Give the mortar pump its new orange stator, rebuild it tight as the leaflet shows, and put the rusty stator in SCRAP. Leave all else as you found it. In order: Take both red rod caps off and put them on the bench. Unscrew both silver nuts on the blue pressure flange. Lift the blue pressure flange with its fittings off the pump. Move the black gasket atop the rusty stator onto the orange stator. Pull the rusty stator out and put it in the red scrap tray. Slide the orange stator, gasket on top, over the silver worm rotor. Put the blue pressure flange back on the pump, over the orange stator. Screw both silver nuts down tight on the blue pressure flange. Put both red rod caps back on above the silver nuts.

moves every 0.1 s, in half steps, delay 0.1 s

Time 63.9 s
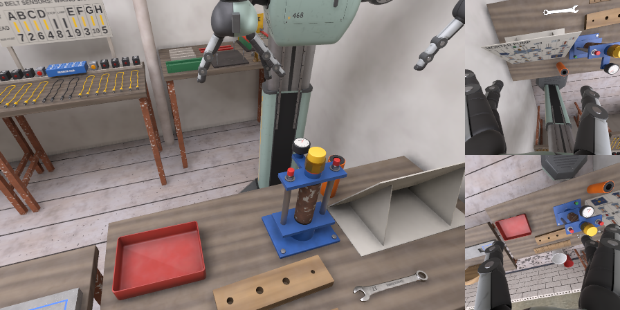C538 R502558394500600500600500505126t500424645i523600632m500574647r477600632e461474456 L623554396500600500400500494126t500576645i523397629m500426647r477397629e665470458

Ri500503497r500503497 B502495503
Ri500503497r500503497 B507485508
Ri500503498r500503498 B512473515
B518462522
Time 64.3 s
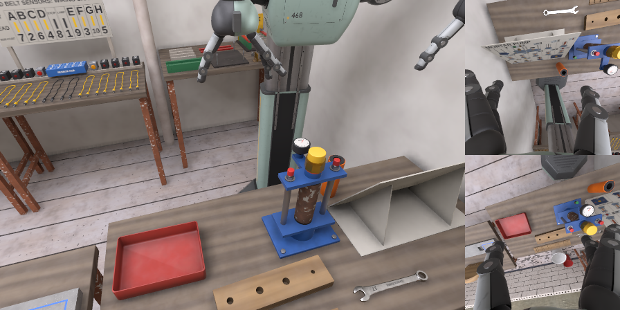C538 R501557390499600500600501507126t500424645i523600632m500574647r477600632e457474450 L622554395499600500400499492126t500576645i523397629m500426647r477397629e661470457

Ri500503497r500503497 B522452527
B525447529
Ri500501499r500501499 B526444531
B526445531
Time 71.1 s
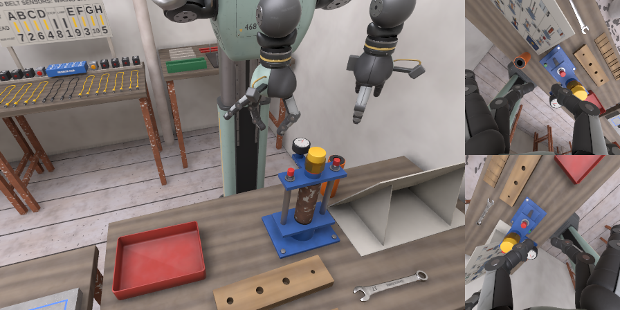C538 R522584379500600500414500551028t500476645i523603629m500521646r477603629e452485388 L578584394500600501450501414028t500524645i523398629m500479646r477398629e632484437

hold
hold
hold
hold
L499498504
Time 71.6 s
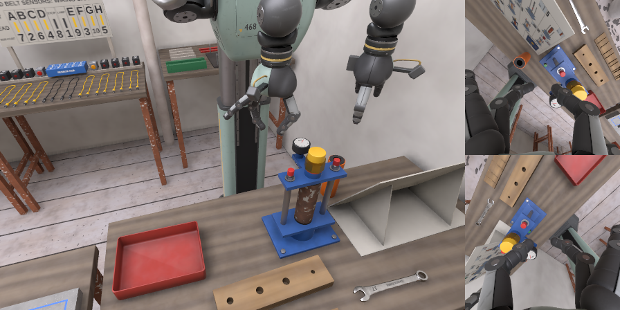C538 R522584379500600501414500551028t500476645i523603629m500521646r477603629e452484388 L578584394500600501450501414028t500524645i523398629m500479646r477398629e632484437

R499498506 L497496504
hold
L499498504
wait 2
R511514496498506500500 L489514492498494500500
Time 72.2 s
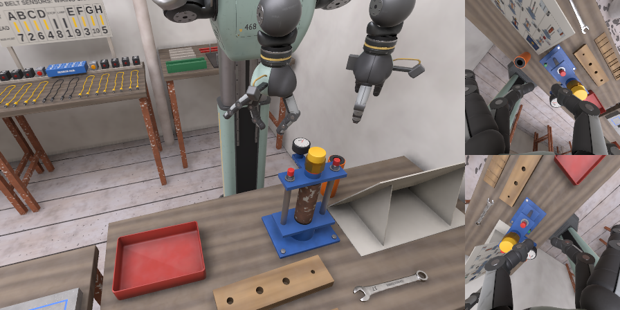C538 R522584379500600501414500551028t500476645i523603629m500521646r477603629e452484388 L578584394500600501450501414028t500524645i523398629m500479646r477398629e632484437

R526532490498514500500 L477530480498486500500
R541554484500522500500 L465550466500476500500
R552570477500528500500 L458568457500470500500
R548580479500526500500 L461578460500472500500
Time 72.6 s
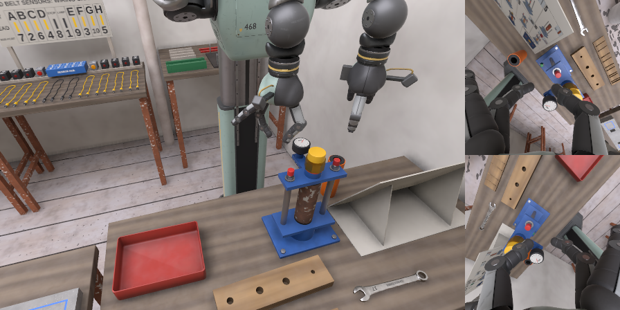C538 R528592377500600500421500561028t500476645i523603629m500521646r477603629e463491383 L572592389500600500461501408028t500524645i523398629m500479646r477398629e625491427

R537580485500520500500 L470578471498478500500e465550452
R519564497500512500500 L482562487498488502500e476540468
R506544503 L492544501
R501528504 L497528506
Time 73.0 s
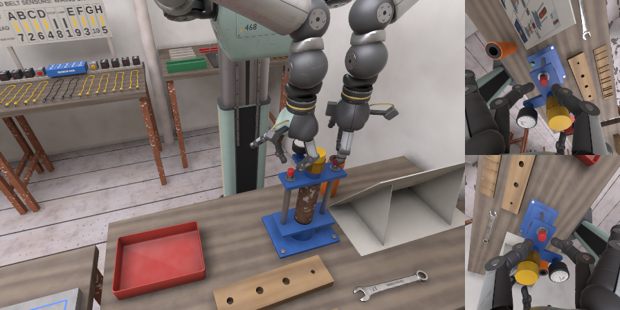C538 R535608373499600501429499570028t500476645i523603629m500521646r477603629e470501379 L567607382500600501474501403028t500524645i523398629m500479646r477398629e620500420

R499522504 L501522504
R498512502 L502514502
L500504500
R500500502
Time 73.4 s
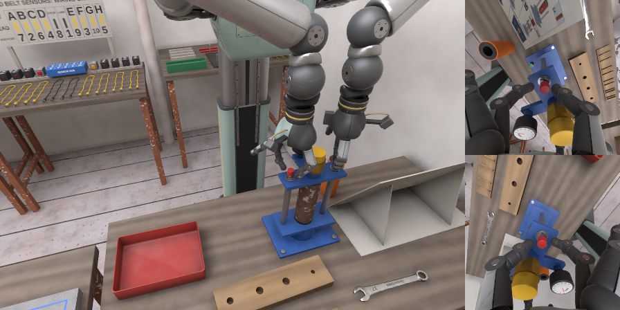C538 R535612374500600501429499570028t500476645i523603629m500521646r477603629e471503379 L567612383500600500474500403028t500524645i523398629m500479646r477398629e620502419

hold
hold
hold
Rt500503500m500497500 Lt500497500m500503500
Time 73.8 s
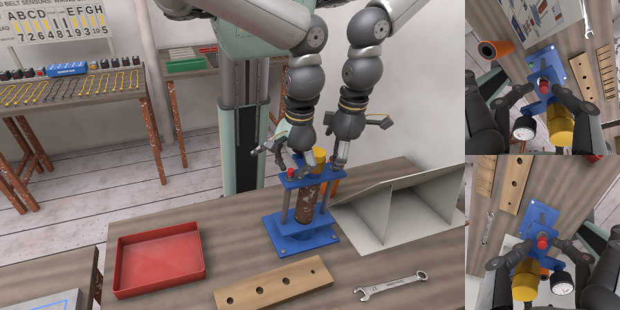C538 R535612374500600501429499570028t500476645i523603629m500521646r477603629e471503379 L567611383500600500474500403028t500524645i523398629m500479646r477398629e620502419

Rt500504500m500495500 Lt500495500m500504500
Rt500504500 Lm500504500
Rt500504500m500495500 Lt500495500m500504500
Rt500504500m500495500 Lt500495500m500504500
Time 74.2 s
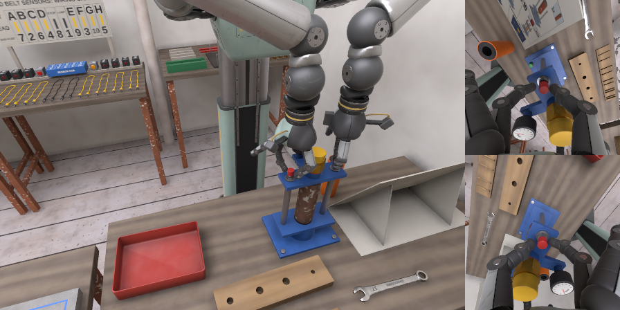C538 R535612373500600501429499570020t500479645i523603629m500517646r477603629e471503379 L567612383500600500474500403020t500520645i523398629m500482646r477398629e620502419

Rt500504500m500495500 Lt500498500m500504500
Rt500504500m500495500 Lt500501500m500504500
Rt500504501m500500499 Lm500504500
Rt500503499i500499501m500492497r500499501 Lm500504500
Rt500512495i500495505m500479490r500495505 Lm500505500
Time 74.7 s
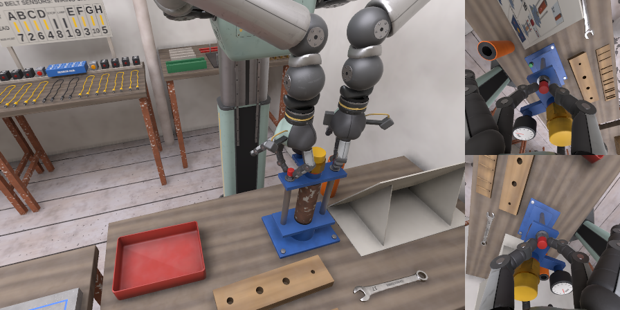C538 R535612373500600501429499570014t500483645i523603629m500515647r477603629e471503379 L567611383500600500474500403015t500520645i523398629m500487647r477398629e620502419

Rt500519490i500494505m500468483r500494505 Lt500491497i500502502m500511495r500502502
Rt500521489i500494505m500467481r500494505 Lt500482493i500506505m500522488r500506505
Rt500521489i500494505m500467481r500494505 Lt500476489m500531481
Ri500494505r500494505 Li500506505r500506505
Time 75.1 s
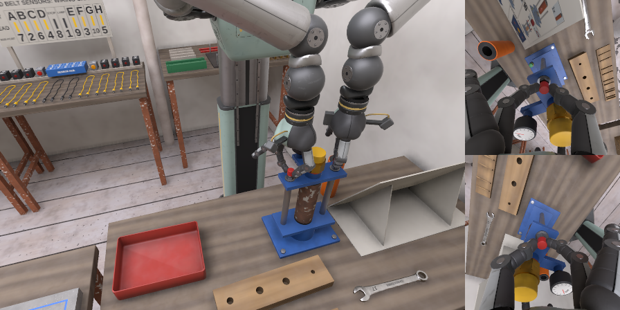C538 R535613374500600501429499570010t500485644i523597634m500512646r477597634e471503379 L567612383500600500474500403010t500518645i523401632m500490646r477401632e620502419

Ri500493505r500493505 Lt500477489i500506505m500531481r500506505
R500494502 L500494502t500478490i500507505r500507505
R500490502 L500490502i500507505r500507505
R500486502i500496503r500496503 L500488502
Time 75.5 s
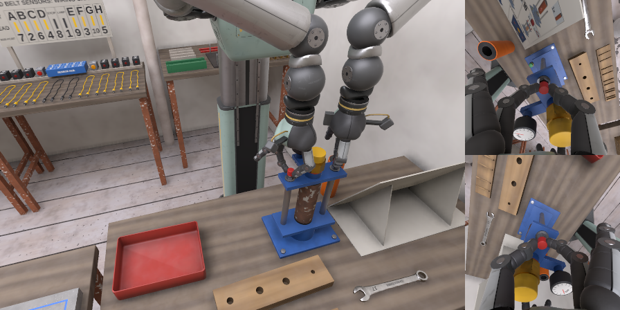C538 R535613374500600501429499570010t500485644i523590639m500512646r477590639e471503379 L567612383500600500474500403009t500517644i523408638m500490646r477408638e620502419

R500484502t500520490i500495503r500495503 L499484504i500505503r500505503
R498486502 L499486504
R498482502i500499500r500499500 L500484502
R500478502i500499500r500499500 L500480502i500504502r500503502
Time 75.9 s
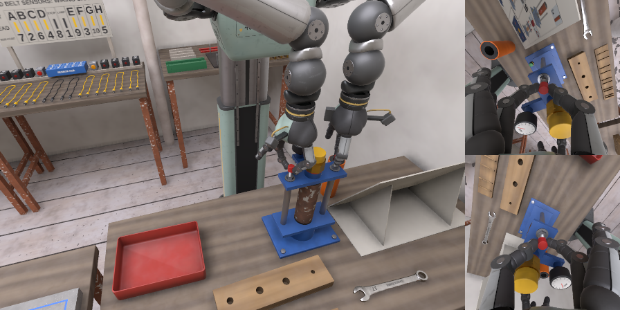C538 R535609373500600501429499570009t500486644i523585642m500512646r477585642e470501379 L567608383500600500474500403009t500516644i523414641m500490646r477414641e621500420

R500482502i500498501r500498501 L500480502
R499490504i500496502r500496502
Li500503502r500501500
hold
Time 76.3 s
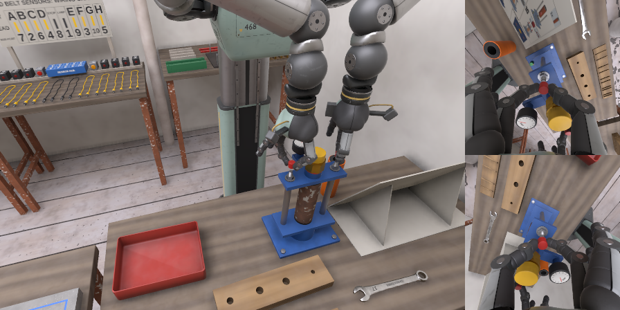C538 R535607374500600501429500570009t500486644i523582643m500512646r477582643e469500380 L567606383500600500474500403009t500516644i523417643m500490646r477416643e621498421

Ri500497501r500497501
Li500500499r500502501
R496498501 L497498506500498498500i500499499r500504502
R486496500i500498501r500498501e490492502 L494492523500496498500i500500499
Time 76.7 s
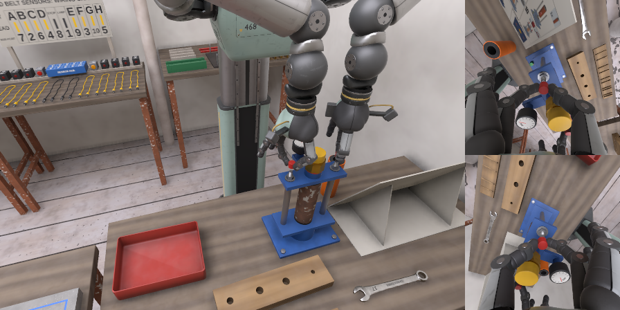C538 R535607373500600501429499570009t500486644i523579645m500512646r477579645e469500380 L567606383500600500474500403009t500516644i523419644m500490646r477418644e621499420

R470494496 L489488545500492500500i500503501
R447494490 L485486575500486500500
R427500485 L481486600500482500500e518488515
R420512482 L477486614500478500500e514486514
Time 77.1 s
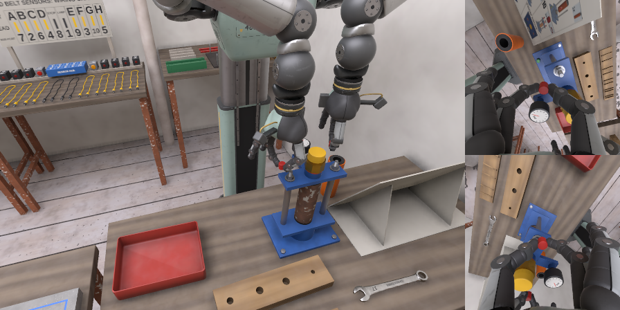C538 R527606371500600500429500570009t500486644i523578645m500512646r477578645e464498380 L565604395500600500482500402009t500516644i523421644m500490646r477420645e623497422

R422530482 L475486616500476500500e507490509
R445558486 L477494616500476500500e498494502
R471582492 L480510610502474500500
R490592499 L489552575502474500500
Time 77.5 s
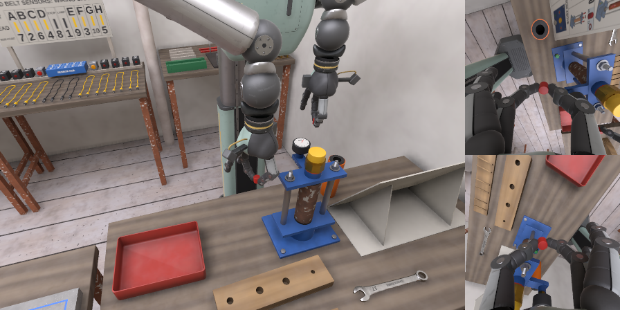C538 R512618368500600501429499570009t500486644i523577645m500512646r477577645e451505379 L559603422500600499502499400009t500516644i523421645m500490646r477420645e623495423

R500594500498500500500e511572481 L498592540502474500500
R502596500e511582483 L502614514502474500500
R502594500e504590488 L504616499500476500500
R499594504 L505616497500478500500
